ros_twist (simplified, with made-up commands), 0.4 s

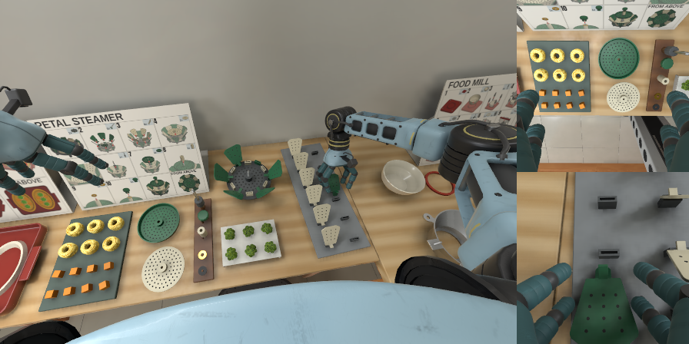R 410 -321 41, -52 -3 -85, -4 100 0, 55, tips 18 -36 131, 19 36 131, -19 36 131, -19 -36 131. L 368 322 322, 0 0 -100, 0 -100 0, 112, tips 19 66 131, 19 -66 131, -19 -66 131, -19 66 131. Base. Head -9 57. Camera 122 -10 637, 53 -8 -84, -15 -99 0

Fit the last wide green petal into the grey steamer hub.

right_twist: {linear: {x: -0.003, y: 0.001, z: -0.011}, angular: {x: 0.00, y: 0.00, z: 0.00}}
right_gripper: {position: 0.055}
right_thumb: {thumb_x: 0.000, thumb_y: 0.005, thumb_z: 0.000}
right_index: {index_x: 0.000, index_y: -0.005, index_z: 0.000}
right_middle: {middle_x: 0.000, middle_y: -0.005, middle_z: 0.000}
right_ring: {ring_x: 0.000, ring_y: 0.005, ring_z: 0.000}
left_twist: {linear: {x: 0.000, y: 0.000, z: 0.000}, angular: {x: 0.00, y: 0.00, z: 0.00}}
left_gripper: {position: 0.112}
left_thumb: {thumb_x: 0.000, thumb_y: 0.000, thumb_z: 0.000}
left_index: {index_x: 0.000, index_y: 0.000, index_z: 0.000}
left_middle: {middle_x: 0.000, middle_y: 0.000, middle_z: 0.000}
left_ring: {ring_x: 0.000, ring_y: 0.000, ring_z: 0.000}
cmd_vel: {linear: {x: 0.000, y: 0.000}, angular: {z: 0.000}}
head: {pan: 0.00, tilt: 0.00}
